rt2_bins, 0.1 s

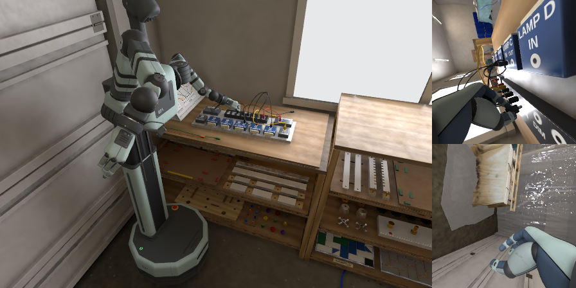R 353 -529 528, -55 -32 -77, 51 -86 0, 11, tips 13 22 104, 13 56 105, 6 37 62, -8 34 55. L 213 618 96, 20 71 -68, -98 20 -7, 2, tips 14 -28 104, 14 -48 106, 6 -38 52, -8 -37 47. Base. Camera 864 -879 996, -39 71 -58, 89 46 -3

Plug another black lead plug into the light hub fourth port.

0 128 128 128 128 128 128 220 128 128 128 128 128 128 128 128 128 128 128 128 128 128 128 128 129 128 255 128 128 128 128 128 128 128 128 128 128 128 128 128 128 128
